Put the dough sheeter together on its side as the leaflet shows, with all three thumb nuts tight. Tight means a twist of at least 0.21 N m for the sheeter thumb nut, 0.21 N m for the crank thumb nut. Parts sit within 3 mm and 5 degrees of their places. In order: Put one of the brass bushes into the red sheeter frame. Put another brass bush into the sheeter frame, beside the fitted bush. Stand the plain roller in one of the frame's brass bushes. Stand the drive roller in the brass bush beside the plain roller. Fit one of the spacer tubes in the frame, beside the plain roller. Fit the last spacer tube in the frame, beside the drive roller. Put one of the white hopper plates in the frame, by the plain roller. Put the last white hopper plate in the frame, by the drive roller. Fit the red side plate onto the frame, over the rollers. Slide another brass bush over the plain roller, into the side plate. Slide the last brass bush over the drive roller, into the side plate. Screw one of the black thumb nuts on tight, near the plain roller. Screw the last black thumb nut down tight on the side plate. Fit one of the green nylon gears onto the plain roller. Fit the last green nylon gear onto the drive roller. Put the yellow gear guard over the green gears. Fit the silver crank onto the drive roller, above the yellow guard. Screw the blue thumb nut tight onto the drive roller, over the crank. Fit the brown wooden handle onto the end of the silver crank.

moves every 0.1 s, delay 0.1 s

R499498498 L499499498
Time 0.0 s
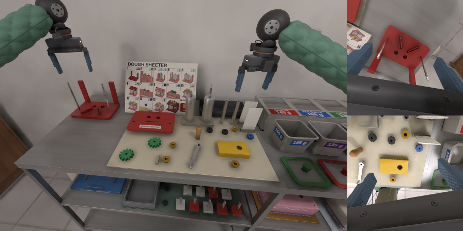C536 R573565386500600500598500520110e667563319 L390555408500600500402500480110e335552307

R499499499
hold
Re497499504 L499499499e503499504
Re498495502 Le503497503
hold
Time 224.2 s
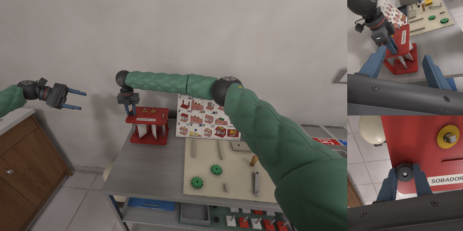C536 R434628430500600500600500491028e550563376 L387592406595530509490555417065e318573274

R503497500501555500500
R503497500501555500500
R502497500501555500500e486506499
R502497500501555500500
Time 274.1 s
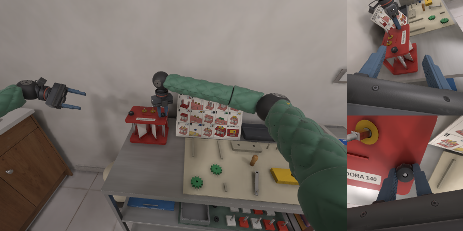C536 R481628426500600500596500529028e595577369 L387591405595530509490555417065e317573274

R501497499500554501500e491509501
R501497499500555501500
R501497499500555501500
R501497499500555501500e492510500
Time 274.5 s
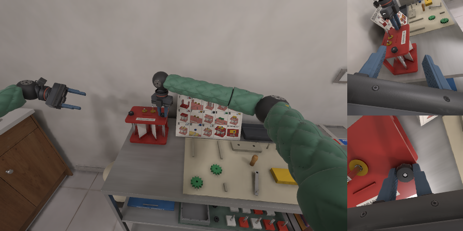C536 R481628427500600500588500453028e595579369 L387591405595530509490555417065e317573274

R501497499501554501500
R501497499501556501500
R501497499501548501514e490509501
R501497499501511501513
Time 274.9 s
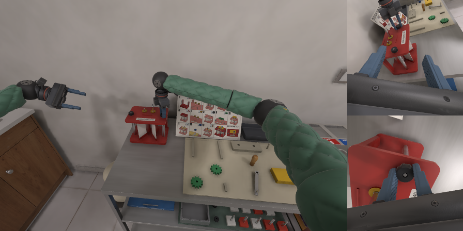C536 R481628426500600500528500404028e594583368 L387591405595530509490555417065e317573274

R501497499501471501500
R501500499500449500500e494494503
R501499499500445500500
R501499500500444500500
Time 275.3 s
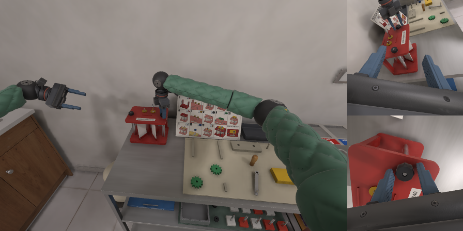C536 R481628427500600501546501411041e594582369 L387591406595530509490555417065e317573275

R501499499500445500500e494494503
R501498499501444499500
R502498499501445499500
R501499498500445500500e493495503
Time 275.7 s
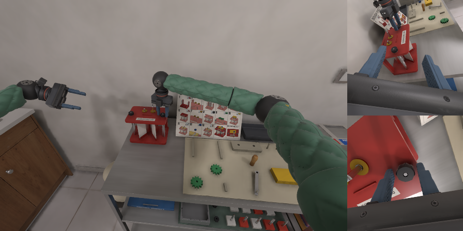C536 R481627427500600501596500471041e595578369 L387591406595530509490555417065e317573274

R501498499500444500500
R501498499500445499500
R501498499500444499500e491496503
R501499499500445500500
